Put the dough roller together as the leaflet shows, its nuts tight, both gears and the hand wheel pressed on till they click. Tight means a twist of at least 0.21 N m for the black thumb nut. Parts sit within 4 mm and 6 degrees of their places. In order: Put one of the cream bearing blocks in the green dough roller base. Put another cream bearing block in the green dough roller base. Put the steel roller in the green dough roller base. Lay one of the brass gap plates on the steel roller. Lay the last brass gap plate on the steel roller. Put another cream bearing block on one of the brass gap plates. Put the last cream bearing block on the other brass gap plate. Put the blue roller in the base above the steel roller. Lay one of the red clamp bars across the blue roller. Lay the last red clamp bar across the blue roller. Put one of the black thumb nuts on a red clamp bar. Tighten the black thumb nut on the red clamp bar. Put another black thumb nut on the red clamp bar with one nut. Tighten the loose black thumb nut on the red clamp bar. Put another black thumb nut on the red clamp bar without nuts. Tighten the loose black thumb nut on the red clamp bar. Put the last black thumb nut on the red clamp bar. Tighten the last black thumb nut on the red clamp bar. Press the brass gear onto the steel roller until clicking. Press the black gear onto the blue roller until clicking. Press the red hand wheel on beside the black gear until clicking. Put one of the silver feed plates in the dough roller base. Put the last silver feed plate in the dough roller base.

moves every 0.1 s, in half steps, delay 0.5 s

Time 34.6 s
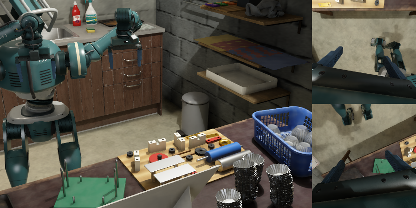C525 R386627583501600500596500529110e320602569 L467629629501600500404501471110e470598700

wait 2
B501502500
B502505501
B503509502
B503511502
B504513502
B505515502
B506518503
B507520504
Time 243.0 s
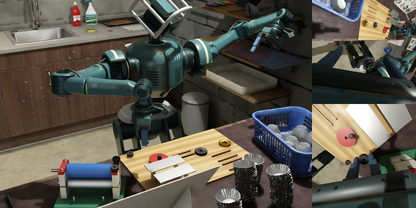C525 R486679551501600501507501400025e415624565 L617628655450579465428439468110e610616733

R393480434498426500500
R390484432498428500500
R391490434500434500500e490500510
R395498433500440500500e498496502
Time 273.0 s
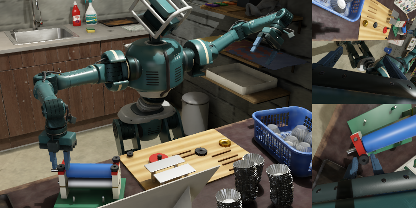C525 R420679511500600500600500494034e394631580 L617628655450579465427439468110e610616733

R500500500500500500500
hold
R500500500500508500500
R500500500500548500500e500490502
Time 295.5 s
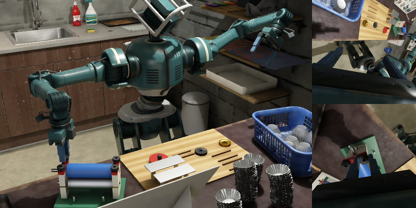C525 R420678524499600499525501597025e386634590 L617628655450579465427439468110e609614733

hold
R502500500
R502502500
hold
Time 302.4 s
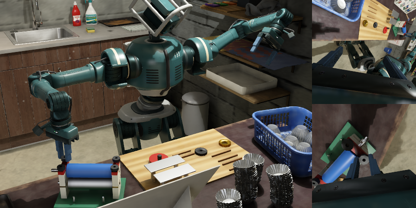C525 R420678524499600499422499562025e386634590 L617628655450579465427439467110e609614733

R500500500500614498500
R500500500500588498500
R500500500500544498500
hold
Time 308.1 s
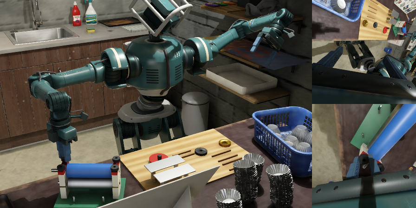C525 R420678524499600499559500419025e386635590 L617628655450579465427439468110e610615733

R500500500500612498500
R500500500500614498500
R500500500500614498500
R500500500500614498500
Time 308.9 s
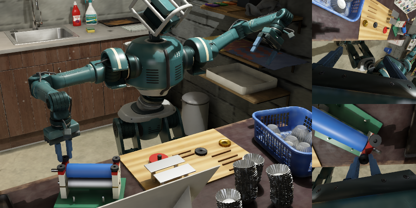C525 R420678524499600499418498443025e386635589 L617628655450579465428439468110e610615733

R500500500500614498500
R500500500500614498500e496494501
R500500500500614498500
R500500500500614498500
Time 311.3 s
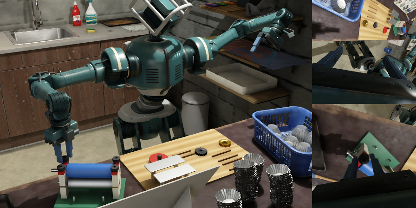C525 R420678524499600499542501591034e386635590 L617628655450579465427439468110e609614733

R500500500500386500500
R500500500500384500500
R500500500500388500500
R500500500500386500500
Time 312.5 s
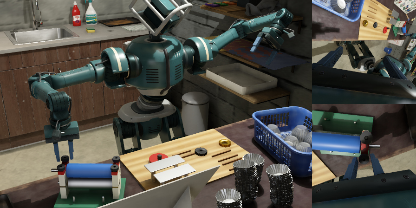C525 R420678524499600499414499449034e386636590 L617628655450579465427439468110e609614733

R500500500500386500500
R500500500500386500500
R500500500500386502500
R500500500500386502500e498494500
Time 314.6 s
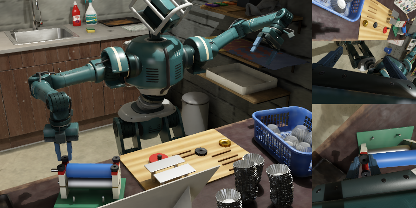C525 R420678524499600499599501512025e386635590 L617628655450579465428439468110e609614734

R500498500500618500500
R500498500500618498500
R500498500500616498500
R500498500500616498500
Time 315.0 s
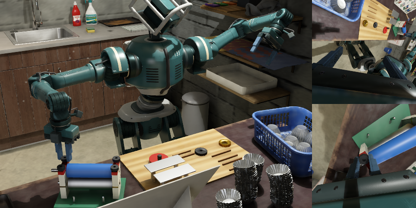C525 R420679524499600499585501448025e386636589 L617628655450579465427439468110e609614734

R500498500500616498500
R500500500500618498500
R500500500500618500500
R500500500500618500500
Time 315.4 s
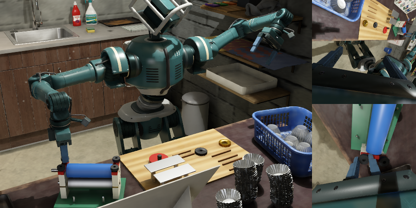C525 R420679524499600499525500403025e386636589 L617628655450579465427439468110e609614734

R500500500500618500500
R500500500500618500500
R500500500500618498500
R500500500500616498500
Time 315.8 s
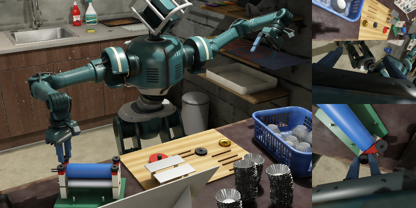C525 R420679524499600499435499424025e386636589 L617628655450579465428439468110e609614734

R500500500500618498500e498492502 Le500500498
R500500500500618500500
R500500500500622500500
R500500500500620500500
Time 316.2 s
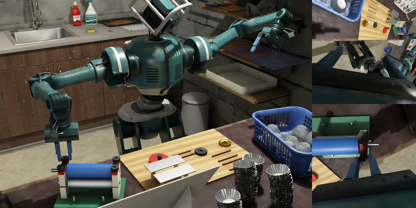C525 R420679524499600499400499491025e386636589 L617628655450579465428439468110e609614734

R500500500500612498500
R500500500500572498500
R500500500500528500500
hold
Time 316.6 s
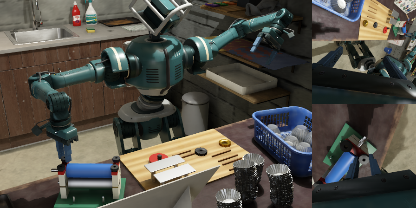C525 R420679524499600499427500569027e386635590 L617628655450579465427439468110e609614734

hold
R500500500500502500515
R500500500500502500510
hold
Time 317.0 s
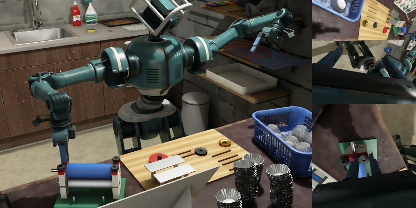C525 R420679524499600499493501600027e386635590 L617628655450579465427439468110e609614734

hold
hold
hold
hold
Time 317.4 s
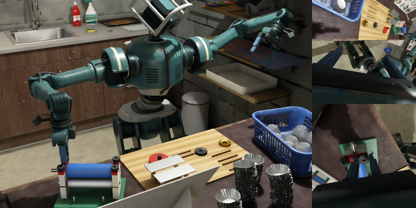C525 R420679524499600499494501600027e386636589 L617628655450579465427439468110e609614734

hold
Re498490502 Le498500500
R500498500
hold
Re498490502 Le500502500
R500500498
hold
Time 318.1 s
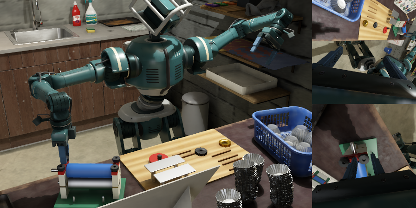C525 R420679524499600499495501600036e386636589 L617628655450579465427439468110e609614734

Re498490502 Le498500500
R498500500
hold
hold
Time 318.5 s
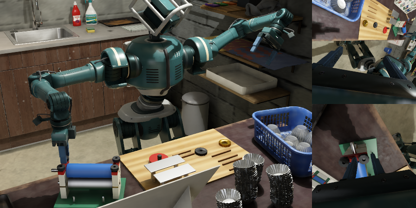C525 R420679524499600500495500600036e386634590 L617627655450579465428439468110e609614734

hold
hold
hold
R502496502
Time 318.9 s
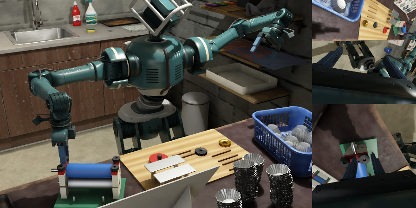C525 R420679524499600499495501600036e386632590 L617628655450579465427439468110e609614734

R507474505
R520454510500496500500
R557460527501478496500
R593478545504456489500
R611498555505440487500
R616510558505432483500
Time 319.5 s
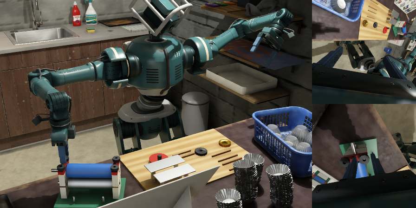C525 R420678524499600499495500600036e386632590 L617628655450579465427439468110e609614734

R616518558504426479500
R616520558502422477500
R618522558499418474500e525496473
R613522557496420472500
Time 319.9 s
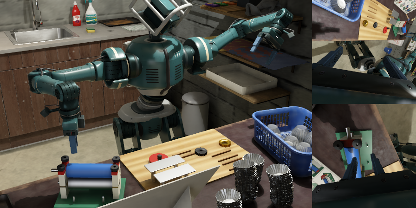C525 R432671530503600500479500598036e387631588 L617628655450579465427439468110e609614734

R613522557494420471500
R609522556492420469500
R609522554487420466500
R606522552485422464500
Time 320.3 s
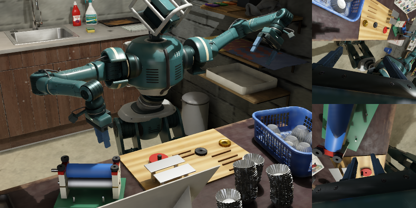C525 R456674542514599507431504573036e391631584 L617628655450579465427439468110e609614734

R606520552482424463500e547512462
R606520552480426461500e548516466
R604518552475428458500e554520467
R604520552473428458500
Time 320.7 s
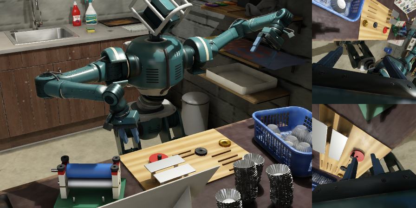C525 R480679554527595516405524521036e398631576 L617628655450579465427439468110e609613734

R606520552471430457500
R611520553469432455500
R613522555466434454500
R615522554466438452500
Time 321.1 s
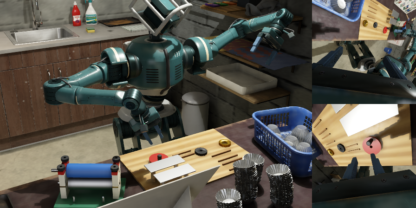C525 R503683566540588524419546464036e408634568 L617628655450579465428439467110e609613734

R615522554464440452500e589544486
R615522556462444453500e596542493
R615522556462450455500e598542501
R613522555465456456500
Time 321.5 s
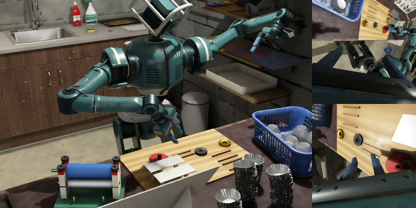C525 R528687579553578532473552419036e427644560 L617627655450579465427439467110e609614734

R599518547468464464500
R579516537476474472500
R547510519486486482500
R515504505
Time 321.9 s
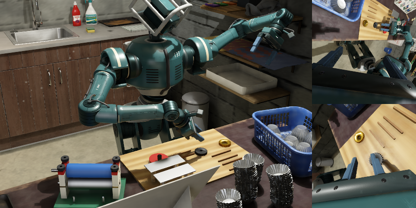C525 R550691589562569538521532408036e442651558 L617628655450579465427439467110e609614733

hold
hold
R500502498500500500532
hold
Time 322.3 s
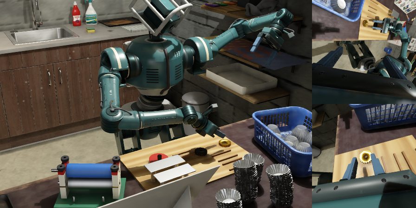C525 R571695600568560542551503414036e460659561 L617628655450579465427439468110e609614734

R500500500
hold
hold
hold
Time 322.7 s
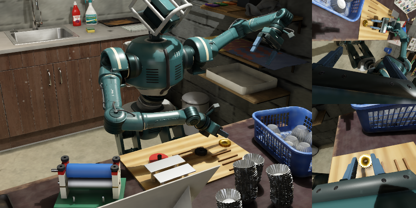C525 R573695601569559542552499415036e462660561 L617628655450579465427439468110e609614734

R502504502
R509522506
R515540511
R517548513
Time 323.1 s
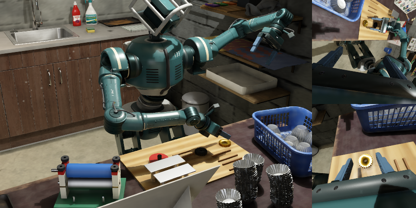C525 R573695601569559542552499415067e462660561 L617628655450579465427439468110e609614734

R516546511
R511538506
R507526505
hold
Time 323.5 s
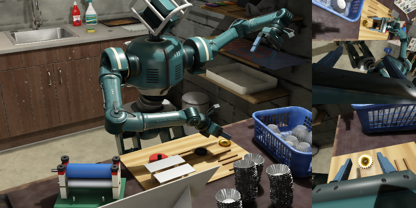C525 R573697601569559542552499415068e463661562 L617627655450579465427439468110e609614734

R502504500
hold
hold
R500502500500500500460
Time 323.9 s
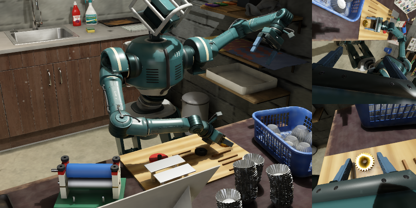C525 R577707604569559542552499415068e466667565 L617628655450579465427439468110e609614734

R498502500500500500460
R498502500500500500460
R500502500498500500460
R500502500498500500490
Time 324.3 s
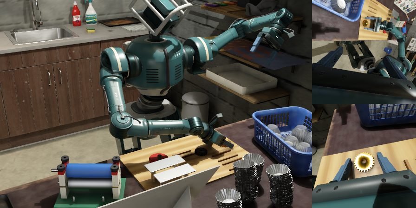C525 R577708604569559542552500415068e467667566 L617628655450579465427439468110e609614734

R500502500500500500490
R500500500500500500490
R500488500
R500470500
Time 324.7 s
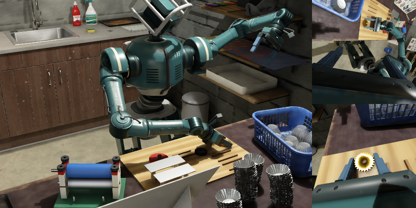C525 R577708604569558542552500415049e466667565 L617628655450579465427439468110e609614734

R502448498
R500436500
R500438500
R500452500
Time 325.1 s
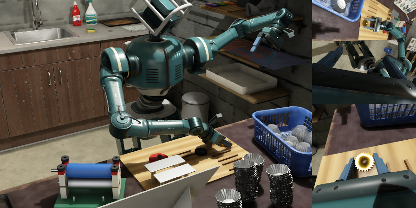C525 R577708604569558542552499415049e466667565 L617628655450579465427439468110e609614734

R500472500
hold
R500498500
hold
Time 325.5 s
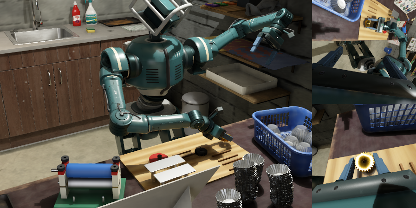C525 R577699604569559542552499415049e466662563 L617628655450579465428439468110e609614734

R496498499502502502500
R469492488507510507500e471486489
R439484471515518511500e437478482
R412476459524526518500
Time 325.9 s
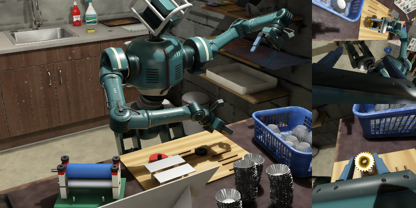C525 R577692604569559542552499415049e467659562 L617628655450579465428439468110e609614734

R397472453531532522500
R388472451534536526500
R388472451536540525500
R386470450536544527500
R386470452538544527500
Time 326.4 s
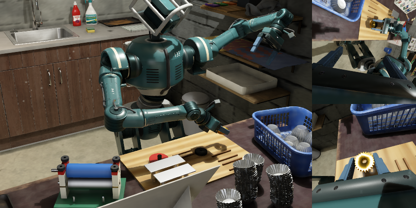C525 R571691601570560540546506411049e460656560 L617628655450579465428439468110e609614734

R386472450540548527500e389458537
R388472451540550527500
R388472449542552526500
R388470449542552526500
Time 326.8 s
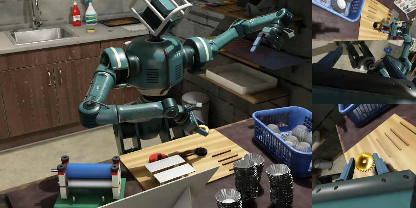C525 R548685590569563536518534408049e436651559 L617628655450579465428439468110e609614734

R388472449542554526500
R385470448542556524500
R388472449543558522500
R387470447543558522500
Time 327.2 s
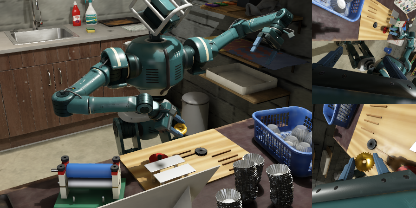C525 R520678579568567529472560425049e406641570 L617628655450579465428439468110e609614734

R388472449541558520500
R385470448541560520500
R385470448542560518500
R388470449540560516500
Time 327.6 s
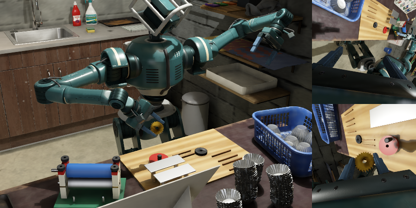C525 R499673569566571524441569459049e393637581 L617628655450579465428439468110e609614734

R385472448540560514500
R385472448537560513500
R388472449537558511500
R385474448537558511500
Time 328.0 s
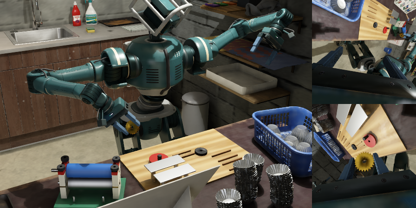C525 R475667558564575518423563511049e382633596 L617628655450579465428439468110e609614733

R383480448535556509500e500502498
R385492448532554508500e502504491
R387512447530552506500e503506485
R392536450529550504500
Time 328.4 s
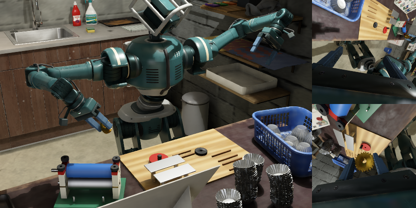C525 R451661547562577511433545559049e379631604 L617628655450579465428439468110e609614734

R410566459527546505500
R430592467525542503500
R455610479515526503500
R477618488504510501500
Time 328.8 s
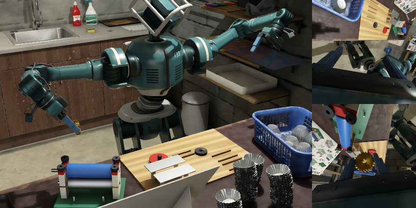C525 R427657536560580505463522590049e378631604 L617628655450579465428439468110e609614733

R493614493
R500602492
R509570484500500502500
R518542476
